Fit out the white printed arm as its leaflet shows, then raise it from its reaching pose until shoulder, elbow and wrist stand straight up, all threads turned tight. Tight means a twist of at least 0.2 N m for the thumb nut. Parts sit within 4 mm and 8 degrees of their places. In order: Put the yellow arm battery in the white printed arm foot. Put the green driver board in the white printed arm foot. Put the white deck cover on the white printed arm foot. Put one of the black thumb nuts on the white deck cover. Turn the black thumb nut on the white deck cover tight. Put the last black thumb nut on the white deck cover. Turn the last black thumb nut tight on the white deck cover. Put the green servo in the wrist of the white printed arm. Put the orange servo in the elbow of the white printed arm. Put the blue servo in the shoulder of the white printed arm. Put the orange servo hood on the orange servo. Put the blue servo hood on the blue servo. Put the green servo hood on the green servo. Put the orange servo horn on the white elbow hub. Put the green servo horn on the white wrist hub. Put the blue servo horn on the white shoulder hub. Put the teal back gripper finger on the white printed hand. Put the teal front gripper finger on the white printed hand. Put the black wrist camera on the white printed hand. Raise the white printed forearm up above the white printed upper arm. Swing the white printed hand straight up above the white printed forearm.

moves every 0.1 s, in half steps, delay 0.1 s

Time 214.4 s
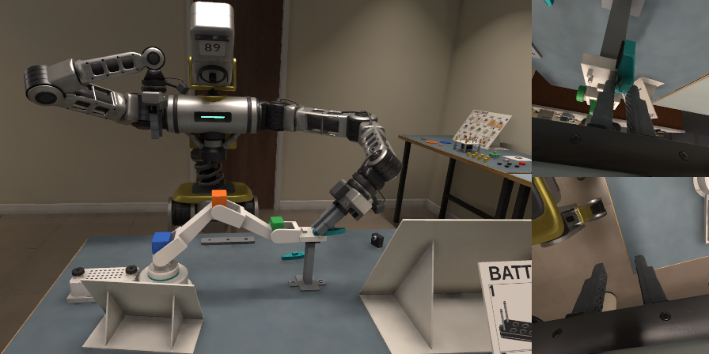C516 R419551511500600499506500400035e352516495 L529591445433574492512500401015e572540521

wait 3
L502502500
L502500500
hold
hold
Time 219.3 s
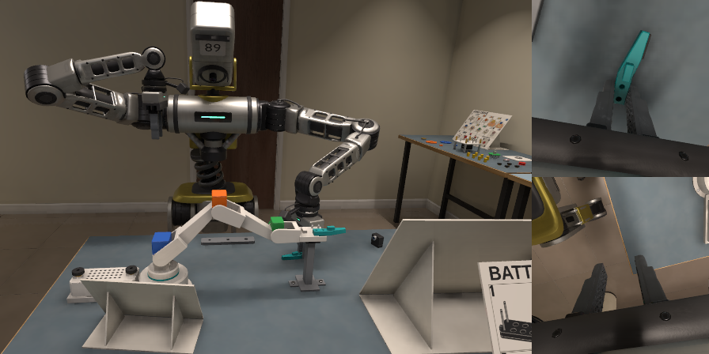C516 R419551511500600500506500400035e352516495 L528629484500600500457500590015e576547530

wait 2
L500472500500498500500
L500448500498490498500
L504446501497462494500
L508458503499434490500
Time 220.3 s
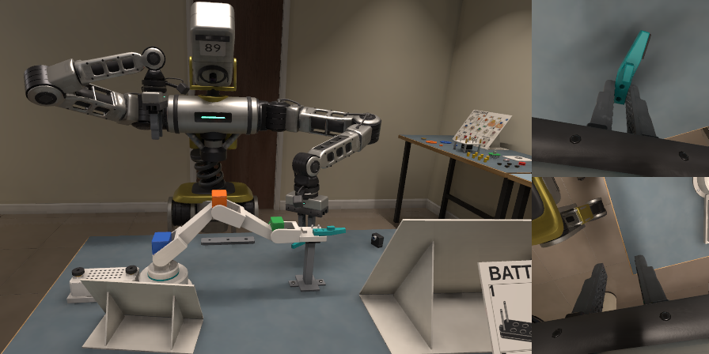C516 R419551511500600500506500400035e352516495 L530615484508600498414508551015e578542532

L503456496494412499500e500488500
L501454492494412501500e500486498
L498452486496412502500
L498450480497412504500
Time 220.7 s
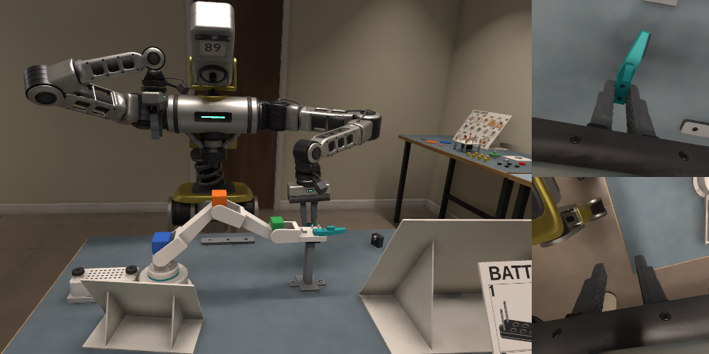C516 R419551511500600500506500400035e352516495 L531605483510600500401509487015e578539532

L499452472497412504500
L499452462496412502500
L500454450496412502500
L498456438495412505500e482480466
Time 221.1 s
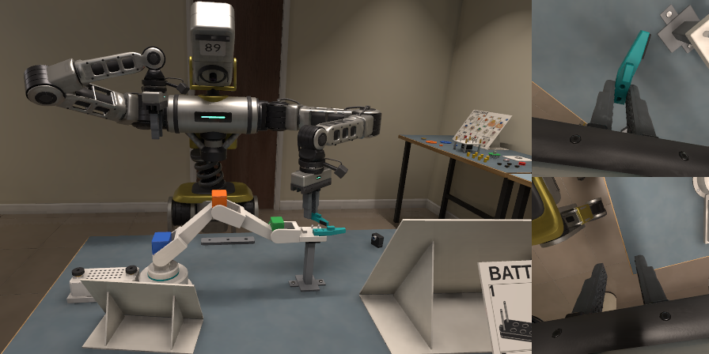C516 R419551511500600500506500400035e352516495 L530595477506600502430506429015e577537529

L497460430495412505500
L499466426494416503500
L499476430496430500500
L498488440496448502500
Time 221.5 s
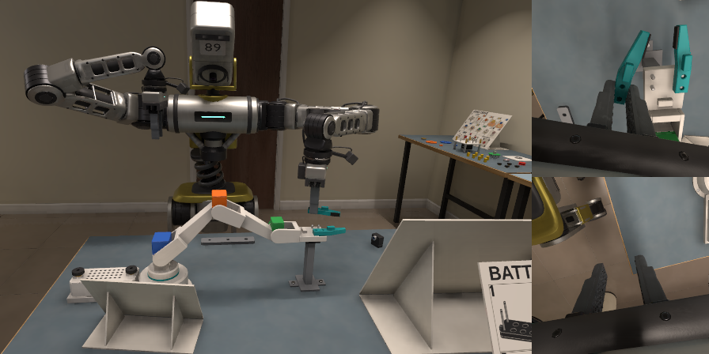C516 R419551511500600500506500400035e352516495 L530586463502600501487502401015e572533521

L498510466498470500500
L501526490498490500500
L502520500
L502506500
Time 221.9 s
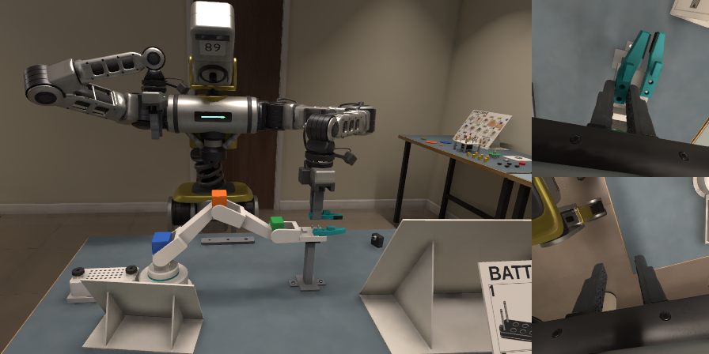C516 R419551511500600500506500400035e352516495 L530587454501600500513500401015e568534516

hold
hold
L500504500
L500508500502498500500
L500510498
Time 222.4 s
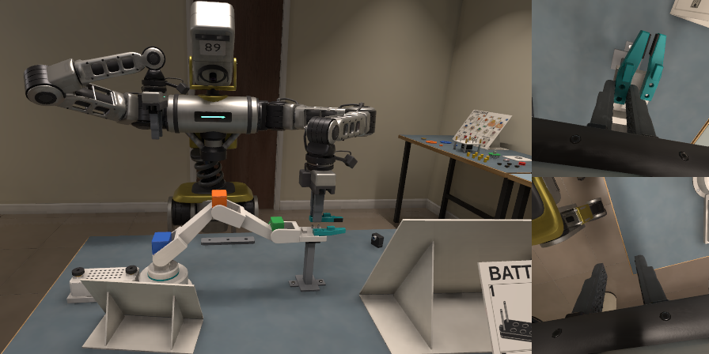C516 R419551511500600500506500400035e352516495 L530588454501600500512500401015e568534516

L500510498
L500510500
L500510500
L502510500
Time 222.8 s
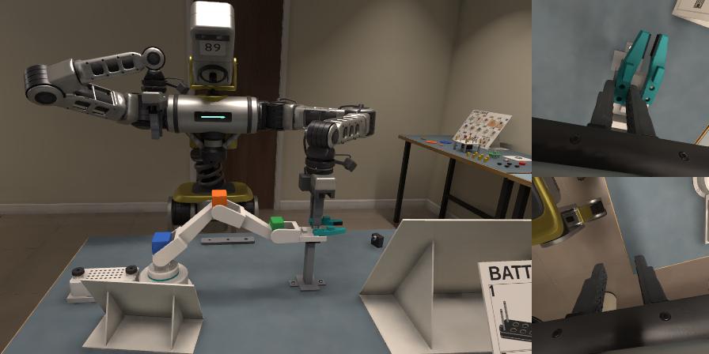C516 R419551511500600500506500400035e352516495 L530590454501600501513501401015e568535515

L500512500
L500514500
L500514500
L500510500
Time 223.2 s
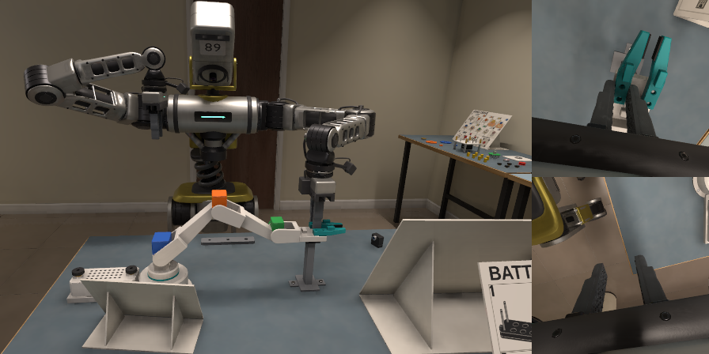C516 R419551511500600500506500400035e352516495 L530592454501600501513501401015e568536515

L500514500
L500518500
L500522500
L500502498500500500500
hold
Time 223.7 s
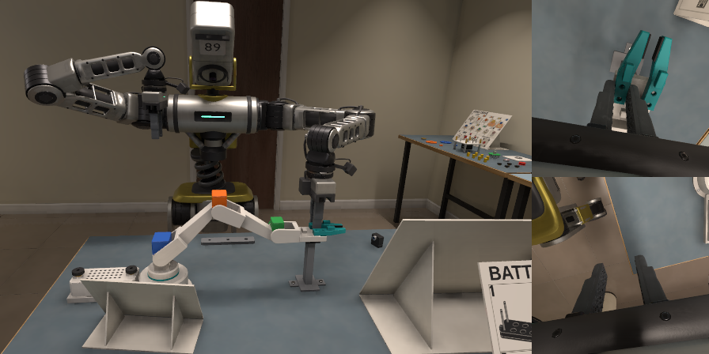C516 R419551511500600499506499400035e352516495 L530593454500600500513500401015e568536516

hold
hold
hold
hold
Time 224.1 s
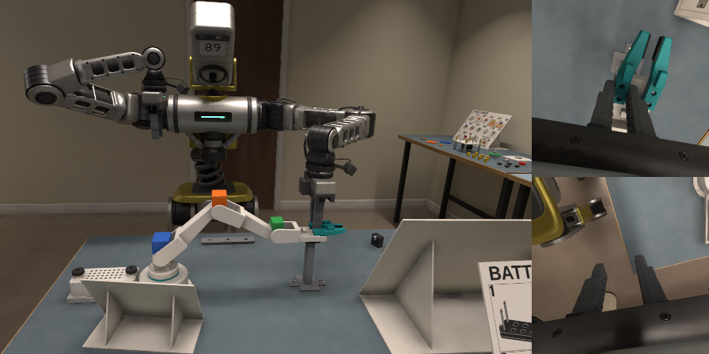C516 R419551511500600500506500400035e352516495 L530593454500600500513500401015e568536516

L500500500502500500500
L500498500
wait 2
L500498500500500500514
L500498500500500500512
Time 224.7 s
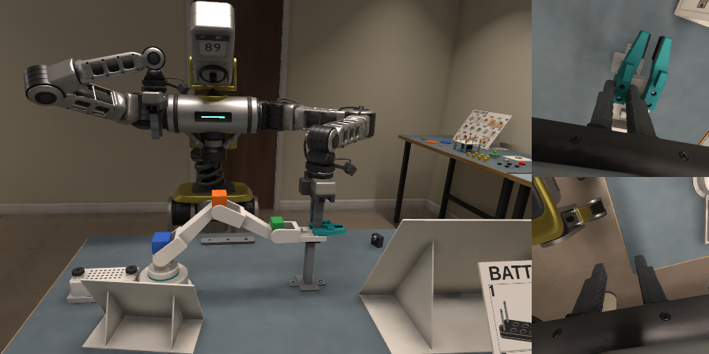C516 R419551511500600500506500400035e352516495 L530593454500600501513501401015e568536515

hold
hold
L500496500
L504476503
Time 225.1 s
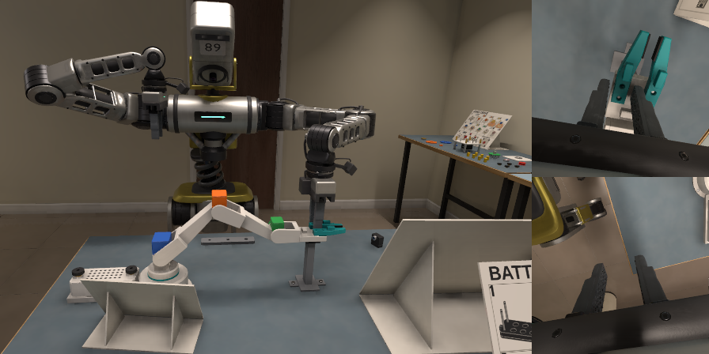C516 R419551511500600500506500400035e352516495 L530592454500600501513501401027e568536516

L513456510498498502531
L537452536497492506500
L562462561499486510500
L580480575509482509500
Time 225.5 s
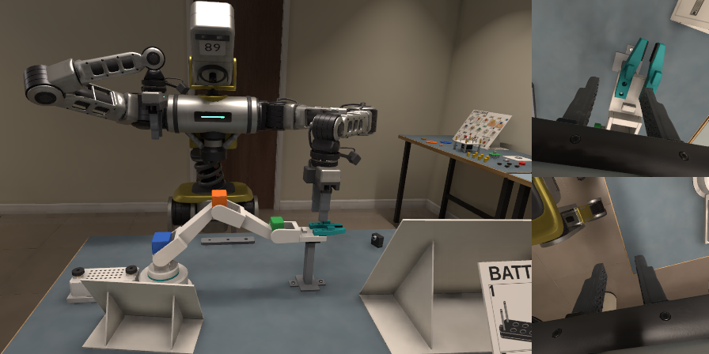C516 R419551511500600500506500400035e352516495 L534585457498600500516500401058e571534520

L586498578519480506500
L586520576520482501500
L584536574518484496500
L584548572509488493500
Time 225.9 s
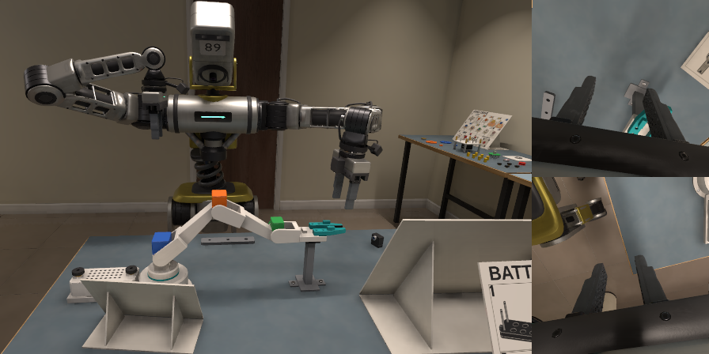C516 R419551511500600500506500400035e352516495 L552584473493599509529510405058e580535537

L581554570501490494500
L579558569495490495500
L575558567493490495500
L575560565491492495500
